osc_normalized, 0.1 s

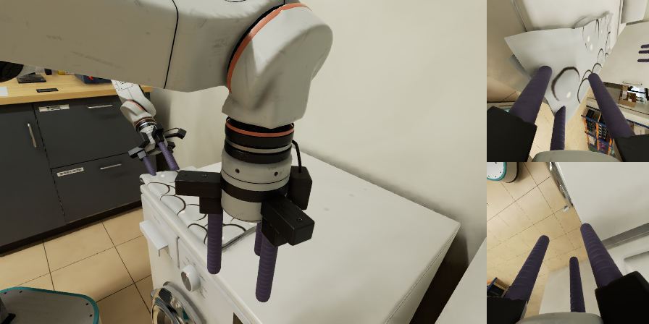R 772 -186 147, -1 0 -100, 43 90 0, 60. L 526 227 24, 58 -59 -56, 40 -39 83, 66. Camera 777 -424 406, -6 90 -44, 99 10 6

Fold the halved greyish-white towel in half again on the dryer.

[0.000, -0.003, 0.000, 0.000, 0.000, 0.000, -0.04, -0.006, 0.002, 0.008, 0.003, 0.008, 0.006, 0.07]
